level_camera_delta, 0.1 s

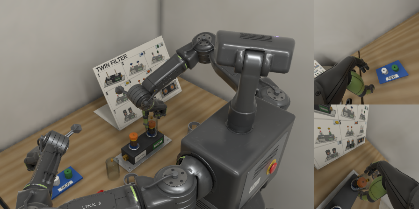R -15 905 1034, 0 100 0, 54 0 84, 57, tips 15 11 124, 24 82 125, 6 82 125, -10 41 66, -22 39 58. L -366 892 762, 0 100 0, 84 0 -55, 47, tips 15 -16 124, 24 -78 125, 6 -77 125, -10 -40 66, -22 -39 60. Base. Camera 1862, 0 62 78, 100 -1 0

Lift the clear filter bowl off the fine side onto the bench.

R498500499500554500499t500500500i500500500m500501500r500500501l501500501 L500500500500500500501t500500500i500500500m500500500r500500501l501500500 B500500500
